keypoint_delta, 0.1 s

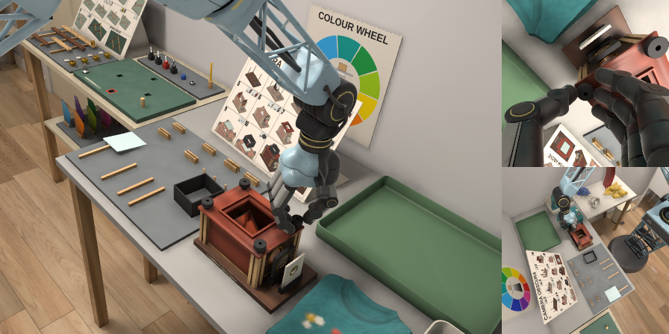R 159 620 693, 0 100 0, -100 0 -9, 22, tips 0 -23 176, 30 21 177, 0 22 178, -30 21 177. Camera 768, 6 59 81, 100 -10 0

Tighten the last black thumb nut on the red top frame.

R499501500484500499516500502t500509497i500497499m500495499r500497499
